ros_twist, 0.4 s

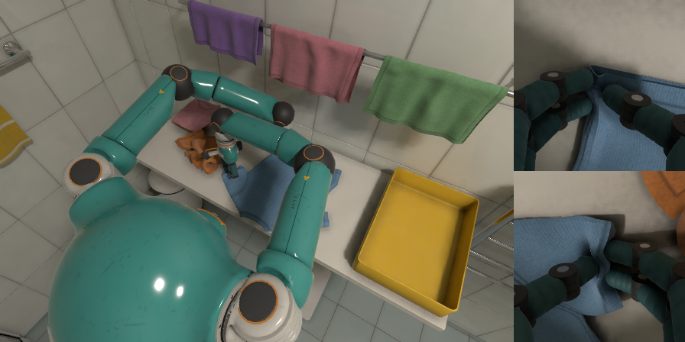R 405 144 875, -1 -1 -100, 52 85 -1, 5, tips 0 -10 141, 12 12 144, -12 12 144. L 612 71 878, 33 16 -93, 11 -99 -13, 7, tips 0 11 142, 12 -13 144, -12 -13 145. Base. Camera -22 -296 1667, 48 37 -79, 59 -81 -2

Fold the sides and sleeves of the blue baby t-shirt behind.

right_twist: {linear: {x: 0.000, y: 0.000, z: 0.000}, angular: {x: 0.00, y: 0.00, z: 0.00}}
right_gripper: {position: 0.004}
right_thumb: {thumb_x: 0.000, thumb_y: -0.018, thumb_z: 0.011}
right_index: {index_x: 0.000, index_y: 0.012, index_z: 0.008}
right_middle: {middle_x: 0.000, middle_y: 0.010, middle_z: 0.008}
left_twist: {linear: {x: 0.000, y: 0.000, z: 0.000}, angular: {x: 0.00, y: 0.00, z: 0.00}}
left_gripper: {position: 0.007}
left_thumb: {thumb_x: 0.000, thumb_y: 0.022, thumb_z: 0.012}
left_index: {index_x: 0.000, index_y: -0.011, index_z: 0.007}
left_middle: {middle_x: 0.000, middle_y: -0.017, middle_z: 0.008}
cmd_vel: {linear: {x: 0.000, y: 0.000}, angular: {z: 0.000}}
